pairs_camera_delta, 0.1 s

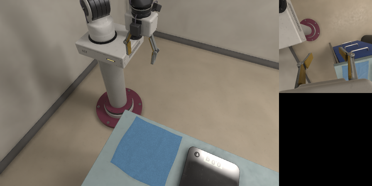R 5 -156 641, 0 58 82, 88 39 -27, 104. Camera 1423, 0 -58 -82

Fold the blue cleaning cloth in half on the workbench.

position x=-4 y=+66 z=-21 rotation rx=+0.0 ry=+5.5 rz=+7.7 grip=-40
